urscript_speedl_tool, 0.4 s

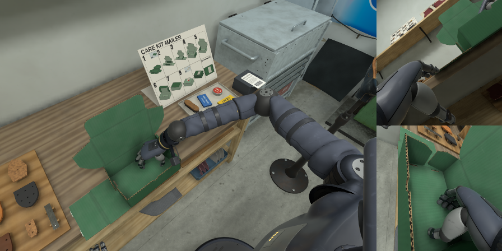R -117 741 393, -1 100 0, -99 -1 -12, 57, tips 15 11 124, 21 83 125, 4 82 125, -12 83 122, -27 85 109. L -234 804 80, -46 53 71, 29 85 -45, 96, tips 15 12 123, 21 -104 125, 4 -106 125, -12 -107 122, -28 -105 102. Base. Camera 1578, 3 78 63, 100 -4 0

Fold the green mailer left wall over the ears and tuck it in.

speedl(in_tool([0.000, 0.000, 0.000, 0.00, 0.00, 0.00]), a=5) # right
rq_move(108) # right
set_thumb([0.000, -0.001, 0.002]) # right
set_index([0.000, 0.000, 0.000]) # right
set_middle([0.000, 0.000, 0.000]) # right
set_ring([0.000, 0.000, 0.000]) # right
set_little([0.000, 0.000, 0.000]) # right
speedl(in_tool([-0.001, 0.012, 0.022, 0.00, 0.00, 0.00]), a=5) # left
rq_move(0) # left
set_thumb([0.000, 0.000, 0.000]) # left
set_index([0.000, 0.000, 0.000]) # left
set_middle([0.000, 0.000, 0.000]) # left
set_ring([0.000, 0.000, 0.000]) # left
set_little([0.000, 0.000, 0.000]) # left
set_base([0.000, 0.000, 0.000])
